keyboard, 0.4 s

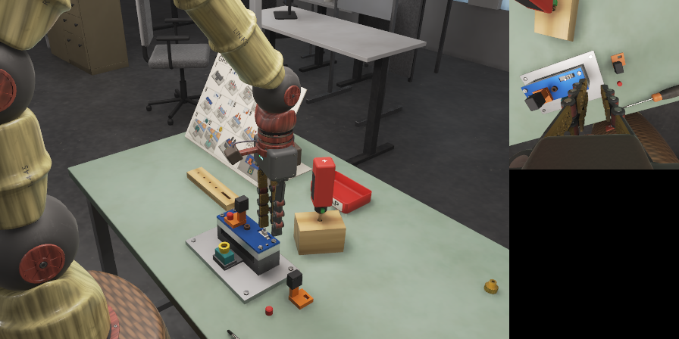R 35 576 770, 0 100 -1, 36 0 -93, 24. Camera 735, 0 51 86, 100 0 0

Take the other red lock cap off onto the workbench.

> a20 r13 w24 q29
